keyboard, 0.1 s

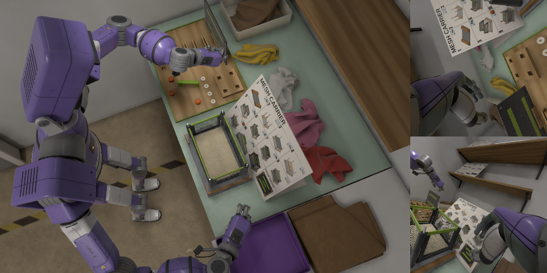R 50 1179 157, 10 84 54, 55 -50 67, 34, tips 15 23 124, 24 71 125, 6 71 125, -10 40 66. L -20 1145 794, 16 48 86, -91 -27 32, 30, tips 15 -24 124, 24 -69 125, 7 -69 125, -10 -40 66. Base. Camera 1414, -5 94 35, 100 5 0

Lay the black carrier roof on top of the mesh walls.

L> f4 w24 k4 q4 l2 x1
